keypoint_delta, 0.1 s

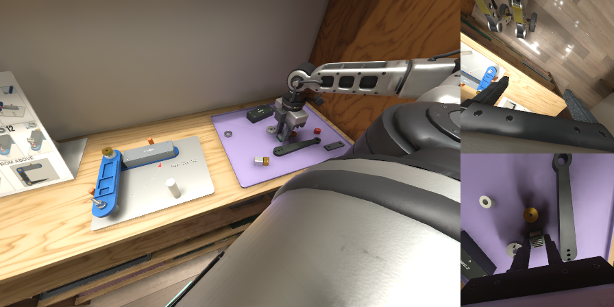R 190 406 431, 0 100 0, 36 0 -93, 29. L -404 79 -92, 0 100 0, -74 0 -67, 110. Base. Head -42 50. Camera 433, 0 77 64, 100 0 0

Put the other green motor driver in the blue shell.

R500499500510500473490500527 B500500500 E500500
